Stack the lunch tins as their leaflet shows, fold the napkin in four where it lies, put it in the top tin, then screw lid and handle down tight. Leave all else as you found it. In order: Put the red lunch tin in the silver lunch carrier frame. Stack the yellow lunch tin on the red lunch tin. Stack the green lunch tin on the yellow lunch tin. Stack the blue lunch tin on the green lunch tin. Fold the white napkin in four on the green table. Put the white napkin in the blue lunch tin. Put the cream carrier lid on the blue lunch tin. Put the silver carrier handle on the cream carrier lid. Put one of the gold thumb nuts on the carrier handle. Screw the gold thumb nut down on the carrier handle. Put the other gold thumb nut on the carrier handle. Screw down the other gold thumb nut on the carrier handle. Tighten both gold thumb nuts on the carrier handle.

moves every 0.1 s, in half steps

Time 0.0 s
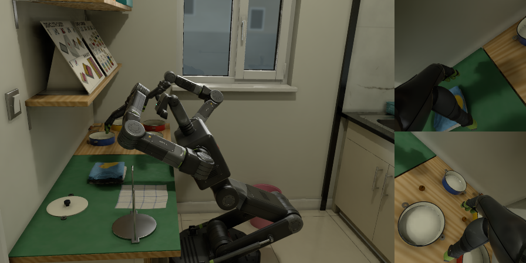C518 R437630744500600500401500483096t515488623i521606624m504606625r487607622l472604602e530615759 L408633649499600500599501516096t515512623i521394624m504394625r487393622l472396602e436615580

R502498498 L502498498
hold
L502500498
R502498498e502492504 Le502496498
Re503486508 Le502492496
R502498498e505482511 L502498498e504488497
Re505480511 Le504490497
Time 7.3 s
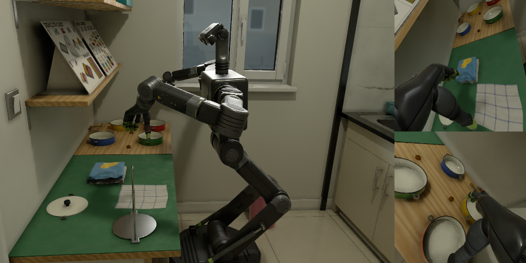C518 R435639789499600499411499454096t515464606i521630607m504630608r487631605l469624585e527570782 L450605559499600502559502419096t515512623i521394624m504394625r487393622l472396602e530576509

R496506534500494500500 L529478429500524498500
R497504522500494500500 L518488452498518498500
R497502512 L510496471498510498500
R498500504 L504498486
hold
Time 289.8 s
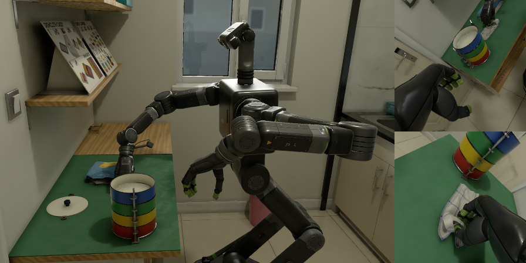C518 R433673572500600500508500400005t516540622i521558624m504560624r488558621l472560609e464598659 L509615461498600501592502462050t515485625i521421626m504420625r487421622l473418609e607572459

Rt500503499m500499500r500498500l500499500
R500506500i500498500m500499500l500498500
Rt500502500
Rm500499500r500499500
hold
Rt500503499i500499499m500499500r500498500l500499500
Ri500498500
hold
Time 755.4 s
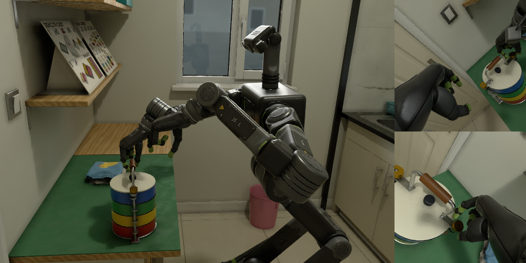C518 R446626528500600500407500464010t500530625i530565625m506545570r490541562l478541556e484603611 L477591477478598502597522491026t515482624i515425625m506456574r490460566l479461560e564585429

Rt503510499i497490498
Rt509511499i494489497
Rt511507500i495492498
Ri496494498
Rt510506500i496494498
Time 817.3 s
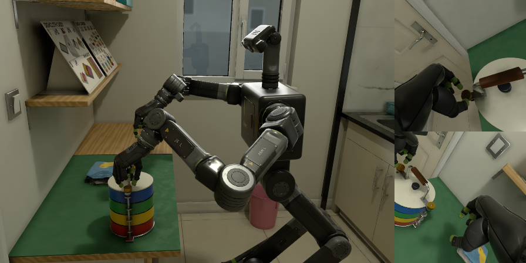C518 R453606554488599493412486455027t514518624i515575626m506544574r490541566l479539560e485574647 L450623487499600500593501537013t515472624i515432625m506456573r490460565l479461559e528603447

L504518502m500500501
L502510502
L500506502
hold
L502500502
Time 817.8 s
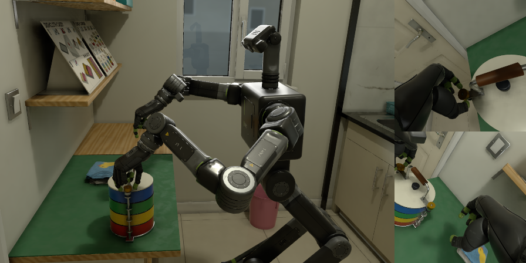C518 R453606554488599493412486455027t514518624i515575626m506544574r490541566l479539560e485574647 L450626487499600500593501537017t515475624i515430625m506456574r490460566l479461560e529605446

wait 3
Lt500496500i500504500
hold
Lt500496500i500504500
Lt500497500i500504500
Lt500497500i501504500
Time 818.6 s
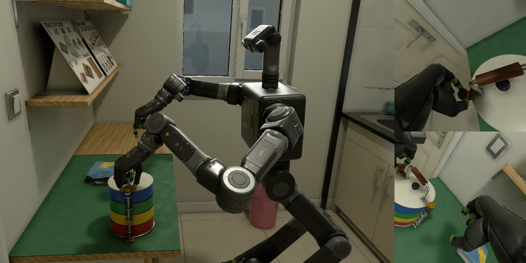C518 R453606554488599493412486455027t514518624i515575626m506544574r490541566l479539560e485574647 L450626487499600500593501537011t515471624i515435626m506456574r490460566l479461560e529605446

Lt500499500i501502500
Lt500495498i501506498m500500499r500500499l500500499
Lt501490497i501510497m500500497r500500497l501500497
hold
Lm500500497r500500497l501500497
Lm500500497r500500497l500500497
Lm500500497
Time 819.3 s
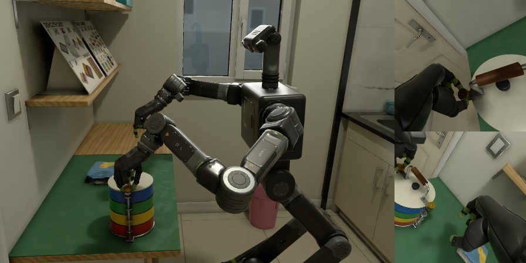C518 R453606554488599493412486455027t514518624i515575626m506544574r490541566l479539560e485574647 L450626487499600500593501537009t515470624i515436625m506456569r490460561l479461555e529605446

Lm500500497r500500497l500500498
Lm500500497l500499498
Lm500500497r500499497l500499498
hold
Lm500500497r500499498l500499499
hold
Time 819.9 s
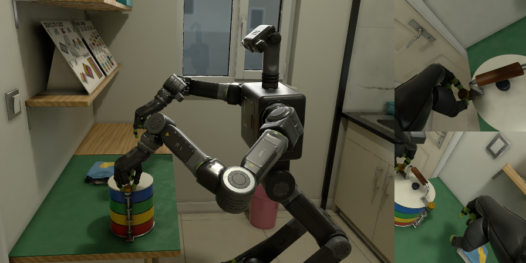C518 R453606554488599493412486455027t514518624i515575626m506544574r490541566l479539560e485574647 L450626487499600500593501537009t515470624i515436625m507456565r490459557l479460552e529605446

hold
Lm500499499r500499499l500499499
hold
hold
Lr499499499
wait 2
Lt501495499i501505499m500500501r500501501l500500501
Lt500504500i500496500m500500502r501501502l500501502
Lt500505500i500495500m500500503r501501503
Li499496500l501501502
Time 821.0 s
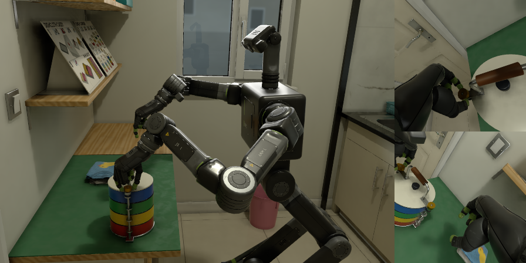C518 R453606554487599493412486455027t514518624i515575626m506544574r490541566l479539560e485574647 L450626487499600500593501537014t515473624i515433625m507455564r490459558l478459552e529605446

Lt501502500m500500502r500500502
Lt502500500m500501502l501500502
Lt502499500i500501500r500500502
Lt501494499i501506499m500500502
Lt500488498i501512498
Lt500485497i502515497
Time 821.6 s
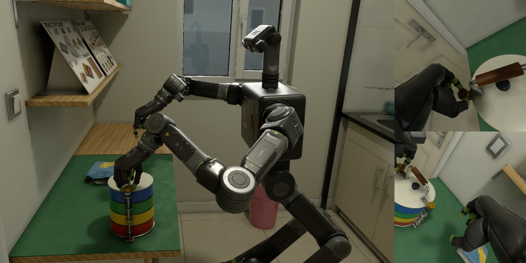C518 R453606554488599493412486455027t514518624i515575626m506544574r490541566l479539560e485574647 L450626487499600500593501537010t517470623i515435625m507456568r491459561l479459555e529605446

Lt497488497i502513497l500500501
Lt497488497m500500501r500500501
Lt496488497i503513496
Lt496487497i504513496
Lt496486497i505514496
Lt496485497i505514496
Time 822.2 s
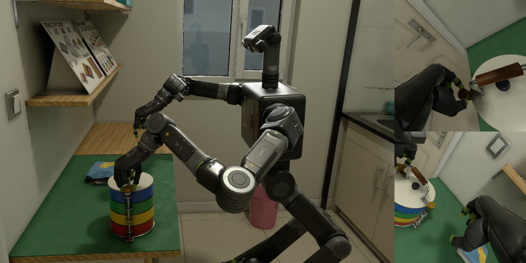C518 R453606554488599493412486455027t514518624i515575626m506544574r490541566l479539560e485574647 L450626487499600500593501537009t513470624i518436625m507456569r491459562l479459556e529605446

Lt497484497i504515496
Lt498484497i501515496
Lt500484497i499515496
Lt502489498i499511497
Lt498495499i501505498
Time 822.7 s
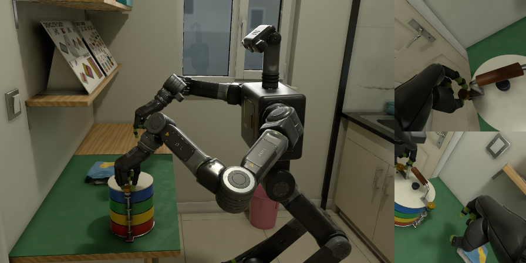C518 R453606554488599493412486455027t514518624i515575626m506544574r490541566l479539560e485574647 L450626487499600500593501537002t505466624i528441625m507456569r491459562l479459556e529605446

Lt494501499i503499499
Lt495502500i503497500
Lt500506500i498494500
Lt508508500i492492500
Lt514507500i487493500
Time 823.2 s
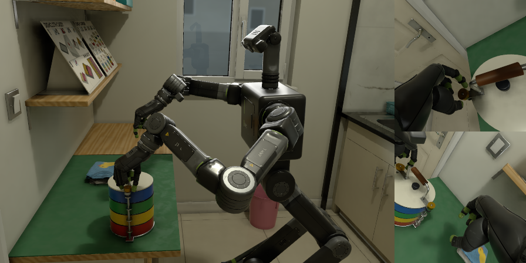C518 R453606554488599493412486455027t514518624i515575626m506544574r490541566l479539560e485574647 L450626487499600500593501537010t503470624i527435625m507456569r491459562l479459556e529605446

Lt501500500i499500500
Lt499500500i500500501m500500501
Lt505502500i495499500m500501505r499500502l500500502
hold
L502496502500502500500t507503500i495498500
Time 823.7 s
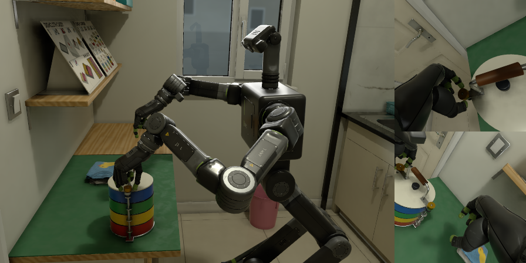C518 R453606554488599493412486455027t514518624i515575626m506544574r490541566l479539560e485574647 L450626487499600500593501537015t511474624i519432625m507457572r490459563l479459557e529605446

L502496502500504500500t502502500i497499500r500500502l500501501
L502496502500506500500
L500498502498510500500l500501501
L500498502498514500500r500501501
L500498502500512500500l500501501
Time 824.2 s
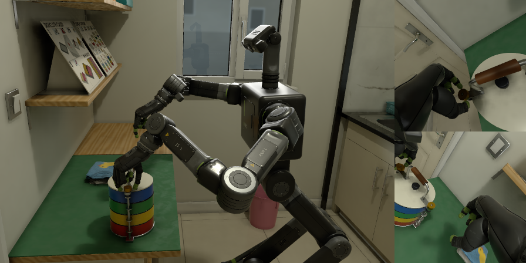C518 R453606554488599493412486455027t514518624i515575626m506544574r490541566l479539560e485574647 L450626487499600499595501530017t515476624i515430625m507457574r490459566l479461559e530604446

L502498502500508500500
hold
L502496502
hold
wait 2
Lt500495500i500505500
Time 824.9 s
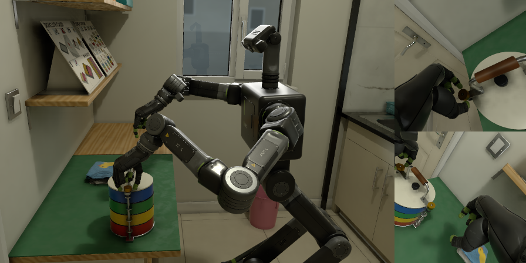C518 R453606554488599493412486455027t514518624i515575626m506544574r490541566l479539560e485574647 L450626487499600499596501527018t515476624i515430625m507457574r490460566l479461559e531604445

hold
Li500505500
Lt500501500i500505500
Li500505500
Lt501495499i501504499
Lt501487497i502511496m500500498r500500498l500499498
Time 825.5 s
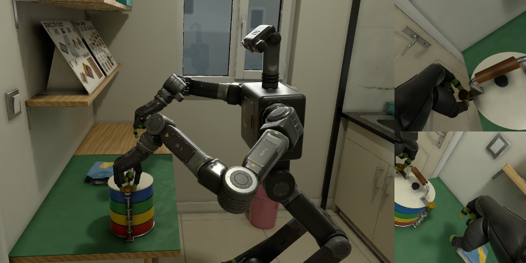C518 R453606554488599493412486455027t514518624i515575626m506544574r490541566l479539560e485574647 L449626487499600499596501527012t515474624i515437626m507457574r490460566l479461559e531604445

Lt502480494i503517493m500500497r500500497l501500497
Lt502480494i503518493m500500497r500500497l501499497
Li503519493m500500497r500500497l501499497
Lt501481494m500500497r500500497
Lm500500497r500500497l500500498
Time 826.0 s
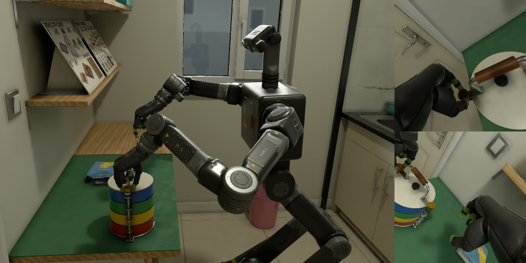C518 R453606554488599493412486455027t514518624i515575626m506544574r490541566l479539560e485574647 L450626487499600499596501527009t515471624i515438625m507457569r490460561l479460555e531604445

Lm500500497r500500497l500500498
hold
Lm500500497r500499497l500499498
hold
hold
L502496502500504502500m499499498r500499499l500499499
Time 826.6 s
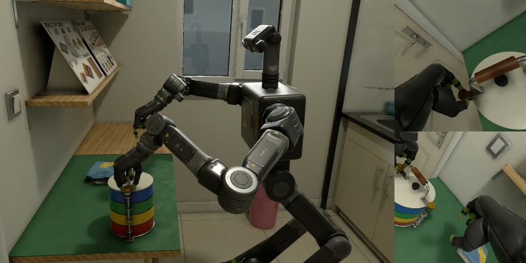C518 R453606554488599493412486455027t514518624i515575626m506544574r490541566l479539560e485574647 L450626487499600499596501527009t515471624i515437625m507456565r490459557l479459552e531604445

L502496502500508502500
L502496502500514500500
L502496502500518500500m500499499r500499499
L502496502500520500500
L500496504500520500500e509492489
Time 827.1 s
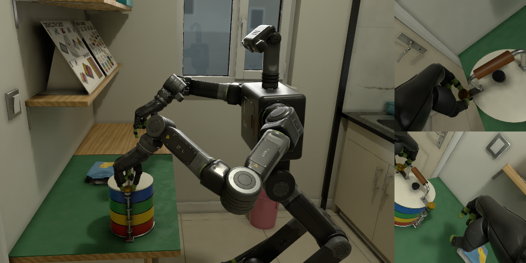C518 R453606554488599493412486455027t514518624i515575626m506544574r490541566l479539560e485574647 L450626487499600499599501515010t516471624i515437625m506455562r490458556l478458551e533604444

Re500494500 L500496504500520500500
L502496504500520502500
L502496504500520502500
L502496504502520500500
L502496504502520500500
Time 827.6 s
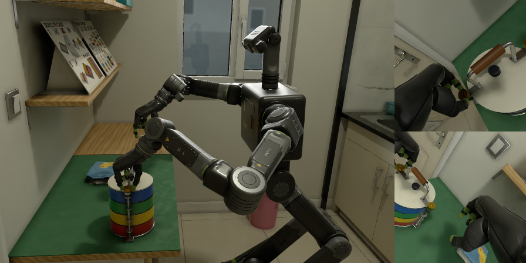C518 R453606554487599493412486455027t514518624i515575626m506544574r490541566l479539560e485573647 L450626487499600500600501497010t516471624i515437625m506455562r490458556l478458551e535603442

L502496504500520500500
L502496504500520500500
L502494504500520500500
L502496504500520500500
L502496504500520502500
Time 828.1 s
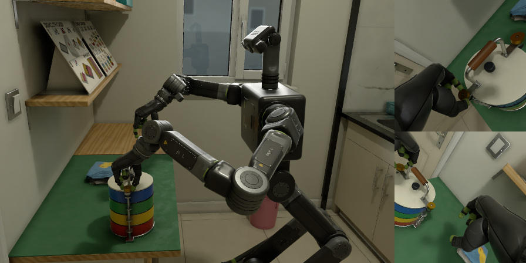C518 R453606554488599493412486455027t514518624i515575626m506544574r490541566l479539560e485573647 L449626487499600500598501480010t516471624i515438625m506455562r490458556l478458551e536602441

L502496504500520502500
L502496504500518500500
L502496504500512500500t499481494i503518494
hold
hold
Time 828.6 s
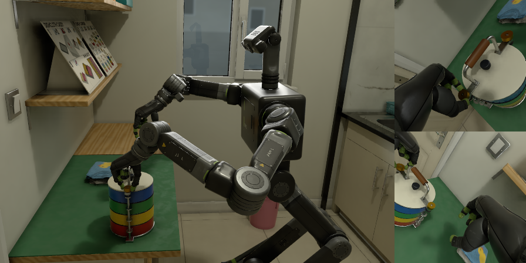C518 R453606554487599493412486455027t514518624i515575626m506544574r490541566l479539560e485573647 L450626487498600500595502468010t516471624i515437625m506455562r490458556l478458551e536602441

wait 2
Lt500490497i502509497
L502496502500498500500t500499500i500500501
L502496502500494500500t500501500i500499500
L502498504500488500500t500501500i500499500
L502498502500480500500t500502499i500498499
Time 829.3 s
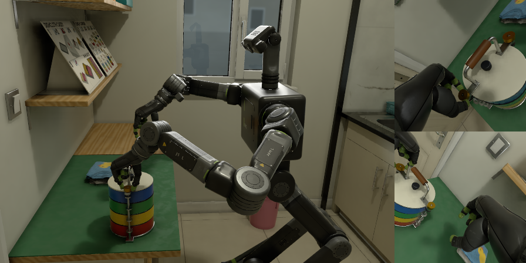C518 R453606554487599493412486455027t514518624i515575626m506544574r490541566l479539560e485573647 L449626487498600500596502472014t515474624i515436625m506455562r490458556l478458551e536602441

L502498500500472500500t500502500i500497500
L502498500500468500500t500503500i500497500
L502498500498466500500t500502500i500497500m500501503r500501502l500501502
L502498500498464500500m500502507r500501504l501503503
L502496502500464500500i500498500m500502508r500503505l500502505
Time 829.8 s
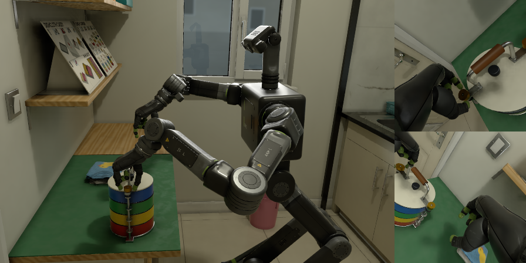C518 R453606554488599493412486455027t514518624i515575626m506544574r490541566l479539560e485573647 L449626487498600500600502500018t515477624i515432625m506456566r490459558l478460553e535603442

L502498502500468500500m500502505r500501506l500501503
L502496502500472500500m500501503l500500502
L502496502498482500500m500500502r500499503l500500502
Lm500500502r500500502
Lm500499502r500500502l500500502
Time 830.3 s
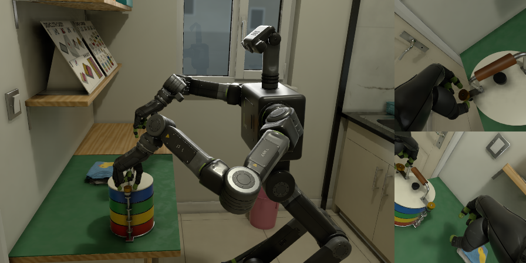C518 R453606554488599493412486455027t514518624i515575626m506544574r490541566l479539560e485573647 L449626487498600499598502520018t515477624i515430625m506458572r490459564l478461557e532604444

hold
Ll501500502
L502500502m500499501
L504500502
L504500502
hold
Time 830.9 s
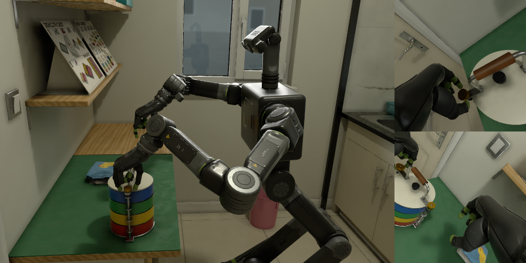C518 R453606554487599493412486455027t514518624i515575626m506544574r490541566l479539560e485573647 L450626487499600499598502520018t515477624i515430625m506457574r490460566l479461560e532604444

hold
Lt500496500i500504500
hold
L502498502i500504500
Lt500497500i500504500
Lt500502500i500505500
Lt500501500i500501499
Lt500493499i501508498m500500499r500500499l500500499
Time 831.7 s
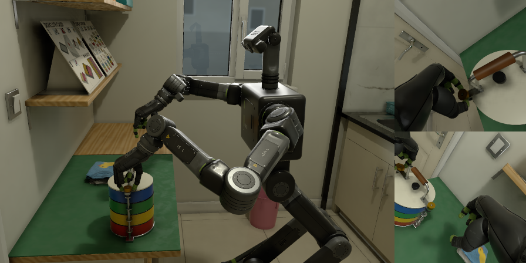C518 R453606554487599493412486455027t514518624i515575626m506544574r490541566l479539560e485573647 L450626487499600499598502520013t515474624i515435626m506456574r490460566l479461560e532604444

Lt501485496i502515495m500500497r500500497l500500497
Lt502481495i503519494
Lm500500497r500500497l501500497
Lt502482495i503519494m500500497r500500497
Lm500500497l500500498
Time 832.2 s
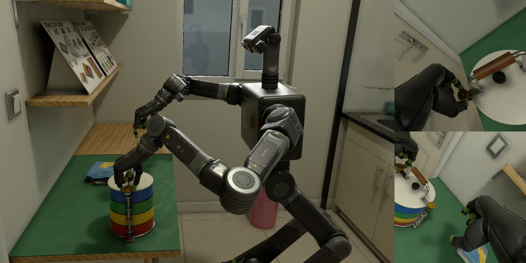C518 R453606554488599493412486455027t514518624i515575626m506544574r490541566l479539560e485573647 L450626487499600499598502520010t515471624i516437625m507456570r490460562l479461556e532604444

Li502519493m500500497r500500497l500500498
Lm500500497l500500498
Lt503482494m500500497r500499497l500499498
hold
Lm500500497r499499498l500499498
